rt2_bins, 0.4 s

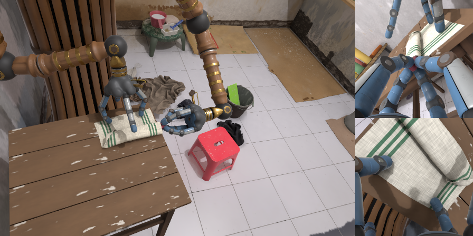R 310 115 736, 41 -1 -91, 0 -100 1, 110, tips 0 -65 178, 144 0 159, 0 65 179, -146 0 158. L 398 261 733, 0 -100 0, -100 0 -2, 13, tips 0 16 177, 13 0 179, -1 -17 176, -10 0 180. Camera 934 -37 1540, -53 34 -77, 38 91 15

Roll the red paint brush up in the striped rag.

0 128 128 128 128 128 128 110 128 128 129 128 128 128 128 128 128 128 128 128 126 127 132 128 78 128 255 128 124 126 123 128 124 128 132 124 133 128 123
